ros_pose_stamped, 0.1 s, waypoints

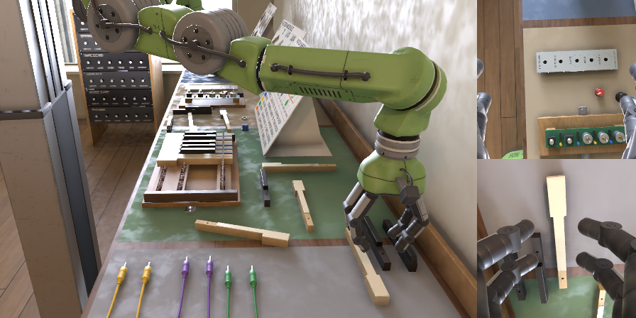R 538 -510 90, -1 1 -100, -99 14 1, 38, tips 18 -27 146, 18 27 146, -18 27 147, -18 -27 146. L 283 655 262, 9 52 -85, 99 -17 0, 126, tips 18 74 147, 18 -74 147, -18 -74 147, -18 74 147. Base. Camera 243 -1036 486, 12 90 -42, 99 -13 0
right_pose: {position: {x: 0.5384, y: -0.5102, z: 0.0900}, orientation: {x: 0.654, y: -0.756, z: -0.006, w: 0.001}}
right_gripper: {position: 0.0382}
right_thumb: {thumb_x: 0.0185, thumb_y: -0.0268, thumb_z: 0.1463}
right_index: {index_x: 0.0184, index_y: 0.0274, index_z: 0.1464}
right_middle: {middle_x: -0.0184, middle_y: 0.0272, middle_z: 0.1468}
right_ring: {ring_x: -0.0184, ring_y: -0.0270, ring_z: 0.1462}
left_pose: {position: {x: 0.2829, y: 0.6546, z: 0.2621}, orientation: {x: -0.736, y: -0.620, z: -0.210, w: 0.176}}
left_gripper: {position: 0.1261}
left_thumb: {thumb_x: 0.0184, thumb_y: 0.0740, thumb_z: 0.1466}
left_index: {index_x: 0.0184, index_y: -0.0741, index_z: 0.1465}
left_middle: {middle_x: -0.0184, middle_y: -0.0741, middle_z: 0.1465}
left_ring: {ring_x: -0.0184, ring_y: 0.0741, ring_z: 0.1465}
base: {forward: 0.0000, left: 0.0000, turn_left: 0.000}

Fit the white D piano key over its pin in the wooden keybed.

right_pose: {position: {x: 0.5338, y: -0.5380, z: 0.0591}, orientation: {x: 0.668, y: -0.745, z: -0.003, w: -0.001}}
right_gripper: {position: 0.0387}
right_index: {index_x: 0.0184, index_y: 0.0278, index_z: 0.1467}
right_middle: {middle_x: -0.0184, middle_y: 0.0271, middle_z: 0.1469}
right_ring: {ring_x: -0.0184, ring_y: -0.0265, ring_z: 0.1461}
left_pose: {position: {x: 0.2830, y: 0.6547, z: 0.2621}, orientation: {x: -0.734, y: -0.622, z: -0.209, w: 0.176}}
base: {forward: 0.0007, left: -0.0002, turn_left: 0.001}
